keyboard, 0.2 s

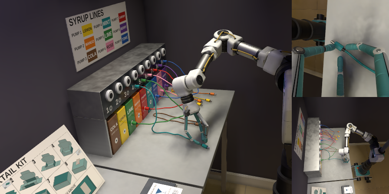R 195 767 1148, 25 93 -27, -62 37 69, 29, tips 0 -21 199, 18 11 200, -18 10 199. Base. Camera 1681, -4 41 91, 99 10 0

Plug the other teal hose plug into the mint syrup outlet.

> f10
